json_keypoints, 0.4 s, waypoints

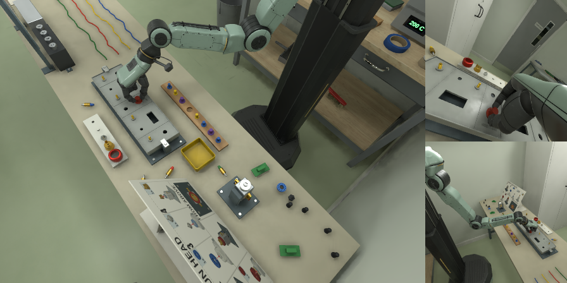R 722 -79 71, 7 3 -100, 100 3 7, 6, tips 19 38 149, 22 72 150, 8 54 76, -14 51 67. Camera 744 554 799, -24 -41 -88, -90 44 4
{"arm": {"points": [713.6, -82.5, 190.2, 708.8, -79.4, 69.7, 734.6, -78.5, 71.5], "thumb": [19.1, 38.3, 148.7], "index": [21.5, 72.1, 149.6], "middle": [8.3, 54.4, 75.7], "ring": [-13.6, 51.5, 67.3]}}

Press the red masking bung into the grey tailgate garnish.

{"arm": {"points": [712.5, -81.2, 202.2, 705.2, -78.2, 81.5, 735.5, -77.2, 83.5], "thumb": [18.9, 34.2, 148.7], "index": [20.4, 75.9, 149.6], "middle": [8.2, 53.5, 76.4], "ring": [-13.5, 50.6, 67.9]}}
